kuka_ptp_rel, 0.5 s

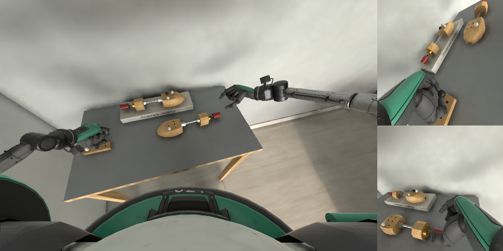R joints 79 53 -111 75 -10 32 142, 535 -173 924, -21 72 -66, 96 28 0, 34, tips 15 13 124, 15 80 126, 6 44 74, -10 40 66, -21 39 59. L joints -43 65 17 113 67 -32 -11, 358 387 852, 3 0 -100, -94 35 -3, 6, tips 18 -32 106, 18 -61 108, 6 -44 64, -10 -42 58, -22 -41 53. Torso joints 347. Base. Head 0 54. Camera 87 0 1392, 55 0 -83, 0 -100 0

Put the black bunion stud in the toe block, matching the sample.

R: PTP_REL {A1 0.04, A2 0.07, A3 -0.02, A4 0.14, A5 -0.03, A6 -0.07, A7 0.01}
R: GRIP(33.7)
L: PTP_REL {A1 25.72, A2 -9.00, A3 -24.13, A4 7.50, A5 -25.76, A6 -14.48, A7 21.15}
L: GRIP(0.0)
